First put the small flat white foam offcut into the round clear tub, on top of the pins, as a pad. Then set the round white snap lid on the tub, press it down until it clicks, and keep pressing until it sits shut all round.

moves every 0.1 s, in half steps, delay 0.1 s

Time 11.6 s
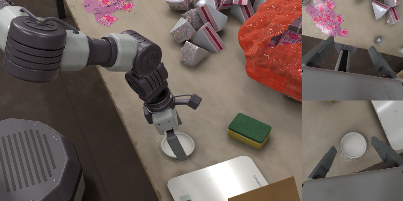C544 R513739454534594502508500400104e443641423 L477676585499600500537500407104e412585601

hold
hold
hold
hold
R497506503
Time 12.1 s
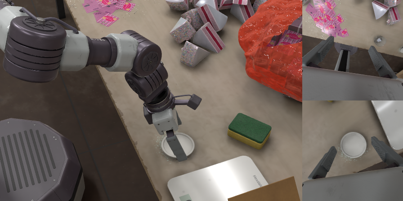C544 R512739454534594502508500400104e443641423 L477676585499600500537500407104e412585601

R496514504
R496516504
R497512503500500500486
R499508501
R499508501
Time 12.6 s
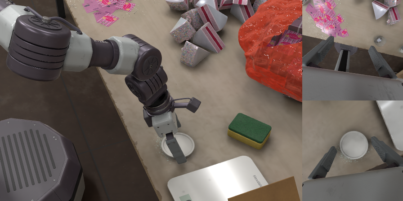C544 R512743454534594502508500400103e445641424 L477676585499600500537500407104e412585601

hold
hold
hold
R497496500499500499484
hold
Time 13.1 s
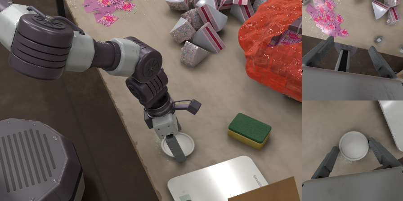C544 R513744454534594502508500400090e446641425 L477676585499600500537500407104e412585601

R497498500500500500500
hold
hold
hold
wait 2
R496482507500496500500
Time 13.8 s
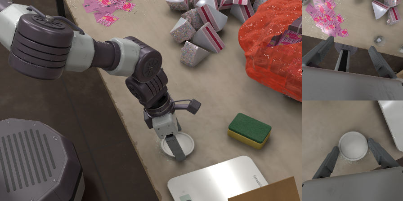C544 R513744454534594502508499400085e446641425 L477676585499600500537500407104e412585601

R492464517500492500500
R487450537500490500500
R482448557500490500500e506478508
R478450577500490500500
R474456590500490500500
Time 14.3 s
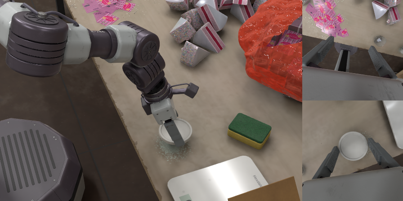C544 R511735462534594504514499401085e444638425 L477676585499600500537500407104e412585601

R469462599500488500500
R465468603500488500500
R463470605501490501500
R465472606501490501500
R465480606501488501500
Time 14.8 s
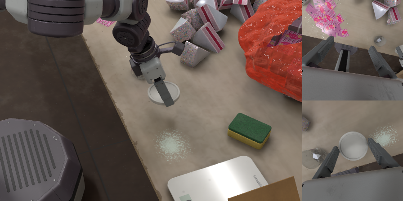C544 R503726487534594507524499403085e454625437 L477676585499600500537500407104e412585601

R465484606500488500500
R466486605500488500500
R469488602500490500500
R474494590501490501500e532488581
R478498575501488501500
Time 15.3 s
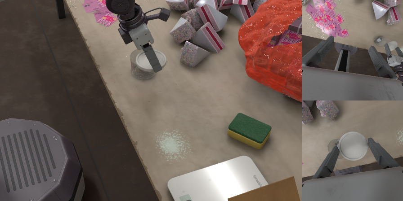C544 R495722515533594510533499406085e466615461 L477676585499600500537500407104e412585601

R482504552503488500500
R489508533501490499500
R494506516
R496502504500498500500
hold
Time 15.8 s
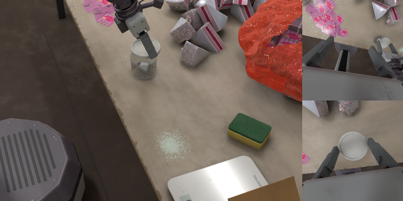C544 R491724527532594513541499409085e470615472 L477676585499600500537500407104e412585600

R497498500
hold
R494504500
R491510498
R491516498
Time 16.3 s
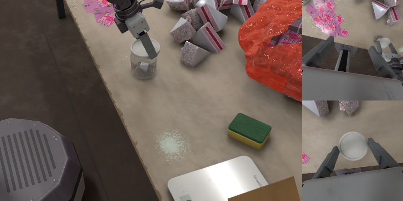C544 R491724527531594514541500409085e470615472 L477676585499600500537500407104e412585601

R493518499
R494516500
R497512500
R499510499
R497510497
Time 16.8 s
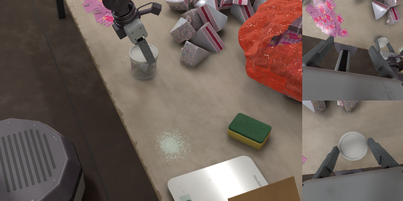C544 R490729527531594514541499409085e472618473 L477676585499600500537500407104e412585601

R497510500
R497510500
R500514500
R500514503
R500518503
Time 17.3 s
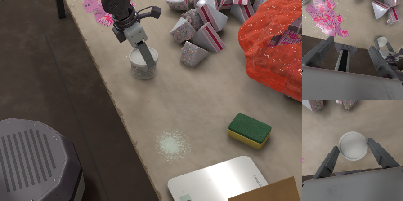C544 R490731526532594514541499409085e473620473 L477676585500600500537500407104e412585600

R500522503
R500524503
hold
hold
hold
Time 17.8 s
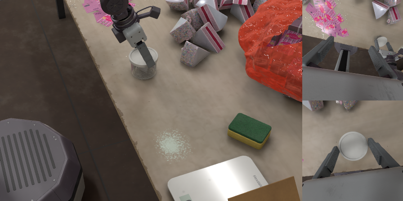C544 R490731526533593514541499409085e473620474 L476675585500600500537500407104e412585600

hold
R499512501
R499502501
R499494501
R499488501
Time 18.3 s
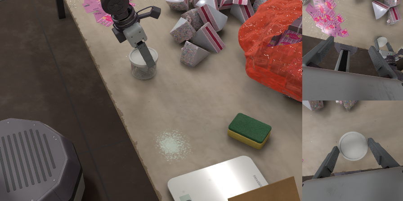C544 R490731526532594513541499409085e473620474 L477676585499600500537500407104e412586600

hold
R496490502
hold
hold
hold
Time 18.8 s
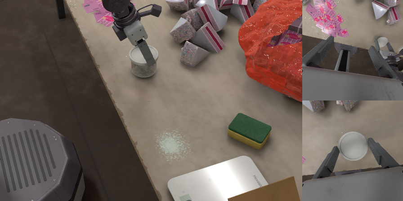C544 R490730527531594514541500409085e472619473 L477675585500600500537500407104e412585600

hold
R497498500
hold
hold
R497502500
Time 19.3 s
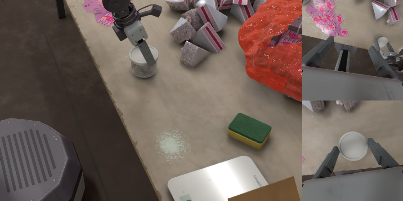C544 R490730526531594514541499409085e472619473 L477676585499600500537500407104e412585601

R499506501
R499506501
R497504500500500500519
hold
hold
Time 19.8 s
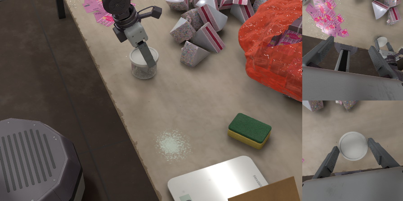C544 R490731526531594514541499409086e473620473 L477676585499600500537500407104e412585601

hold
hold
R496484502
R496464502
R492438500
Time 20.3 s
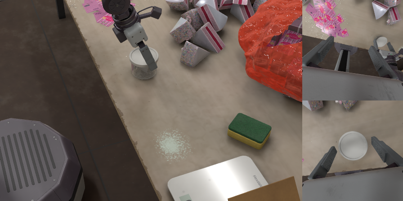C544 R490730526531594514541500409104e472619473 L477676585499600500537500407104e412585601

R484422494
R480426492
R483442492e472468480
R488466495
R496486499
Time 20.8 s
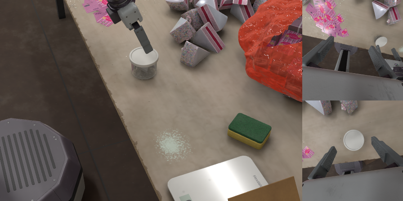C544 R487713525532594514541500409104e464607468 L477675585500600500537500407104e412585601

hold
hold
hold
hold
hold
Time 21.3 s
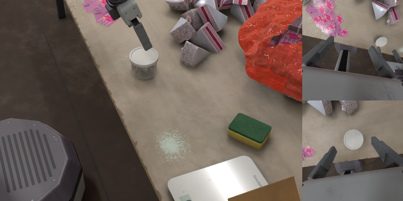C544 R487712525531594514541500409104e463606467 L477676585499600500537500407104e412585600

hold
hold
hold
hold
hold
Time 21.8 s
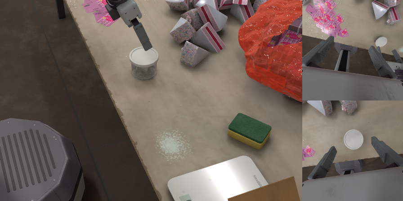C544 R487712525531594514541500409104e463606467 L477676585499600500537500407104e412585600

hold
hold
hold
hold
hold
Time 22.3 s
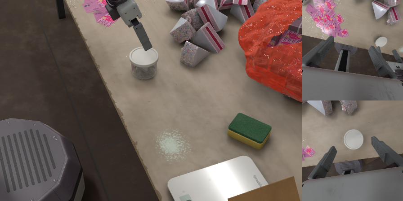C544 R487712525531594514541500409104e463606467 L477676585499600500537500407104e412585600

hold
hold
hold
hold
hold
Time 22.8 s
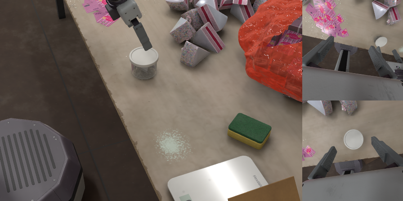C544 R487712525531594514541500409104e463606467 L477676585499600500537500407104e412585600

done
